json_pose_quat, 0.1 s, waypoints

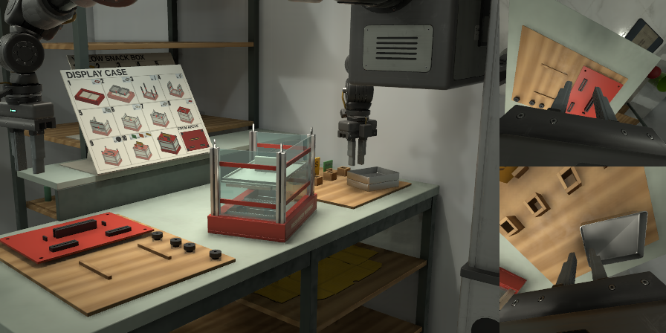R 439 -450 92, 0 0 -100, -35 -94 0, 25. L 633 482 216, 0 0 -100, 99 11 0, 40. Base. Camera -358 1064 454, 61 -76 -22, -78 -62 0
{"right": {"position": [0.439, -0.450, 0.092], "rotation": [0.001, -0.984, 0.178, 0.000], "gripper": 0.025}, "left": {"position": [0.633, 0.482, 0.216], "rotation": [0.000, 0.667, 0.745, -0.001], "gripper": 0.040}, "base": [0.000, 0.000, 0.000]}

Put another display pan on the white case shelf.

{"right": {"position": [0.438, -0.450, 0.090]}, "left": {"rotation": [-0.001, 0.672, 0.741, 0.001]}, "base": [0.000, 0.000, -0.001]}
